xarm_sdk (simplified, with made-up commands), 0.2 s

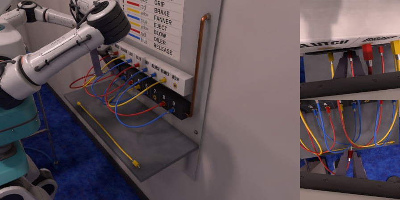R 388 -68 261, 10 -3 -99, -30 -95 0, 14. L 571 125 135, 36 -29 -89, -1 -95 31, 14. Camera 7 -901 687, 52 67 -53, 80 -61 1
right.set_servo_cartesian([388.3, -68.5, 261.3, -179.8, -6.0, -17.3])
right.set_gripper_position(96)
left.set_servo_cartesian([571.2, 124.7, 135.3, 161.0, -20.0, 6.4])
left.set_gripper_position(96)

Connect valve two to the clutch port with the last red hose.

right.set_servo_cartesian([387.0, -68.4, 261.7, -179.8, -6.1, -17.2])
right.set_gripper_position(3)
left.set_servo_cartesian([568.3, 124.0, 137.3, 160.7, -19.6, 6.5])
left.set_gripper_position(189)
